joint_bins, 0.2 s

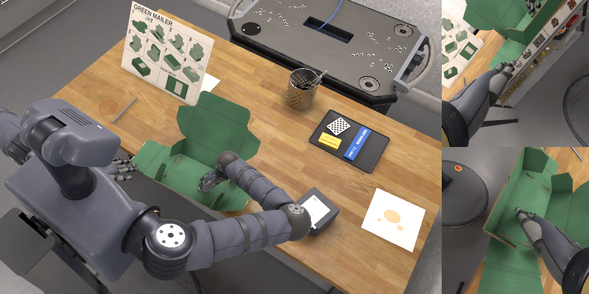R joints 71 37 -103 104 71 -59 -15, 420 -119 786, -1 -42 -91, 6 91 -42, 28, tips 55 104 74, 26 141 101, 4 154 102, -18 145 97, -40 123 85. L joints 8 77 -84 139 -25 -55 88, 227 238 762, -1 1 -100, -97 25 1, 28, tips 56 -104 75, 27 -144 96, 4 -150 106, -18 -145 97, -40 -123 85. Torso joints 707. Base. Camera -102 -491 2063, 45 32 -83, 59 -81 0

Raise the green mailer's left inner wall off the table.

128 128 128 128 128 128 128 65 128 128 128 128 128 128 128 128 128 128 128 128 128 128 128 102 121 121 106 52 127 175 75 128 128 128 128 128 128 128 128 128 128 128 128 128 128 128 128 128 128 128
